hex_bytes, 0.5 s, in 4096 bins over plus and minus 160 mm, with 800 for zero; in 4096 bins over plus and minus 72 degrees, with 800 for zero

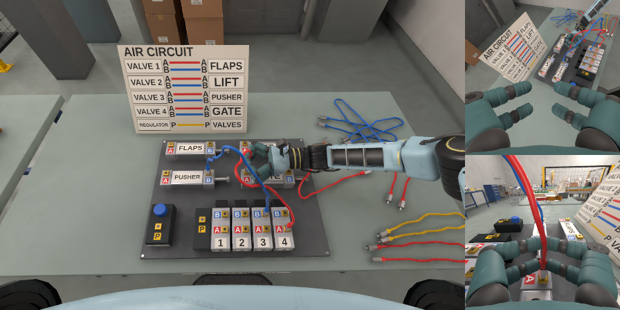R 27 546 323, -99 15 -2, -2 1 100, 0, tips 19 -5 107, 19 6 108, -19 11 108, -19 -10 108. L -381 237 260, 60 66 45, 50 13 -86, 26, tips 19 21 109, 19 -21 109, -19 -21 109, -19 21 109. Base. Head 0 57. Camera 1478, 0 84 54, 100 0 0

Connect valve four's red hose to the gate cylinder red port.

7957FF80B800800800FFF800800800800800800800800800800800800800800800800800800C41800800800800800800800800800800800800800800800800800
